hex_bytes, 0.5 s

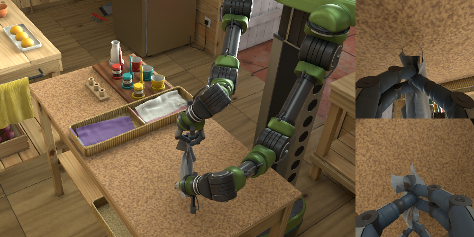R 74 942 1089, 3 96 29, 99 -6 11, 0, tips 0 -6 142, 12 7 144, -12 7 144. L 74 1061 978, -8 78 62, -99 -12 3, 0, tips 0 5 141, 12 -7 144, -12 -6 144. Base. Camera 1183, 2 61 79, 100 -3 0

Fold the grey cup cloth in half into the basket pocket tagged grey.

8617D67128B49AB7EAFFF8008008008008008008008008006B682696E82A4E877BFFF800800800800800800800800800800800800
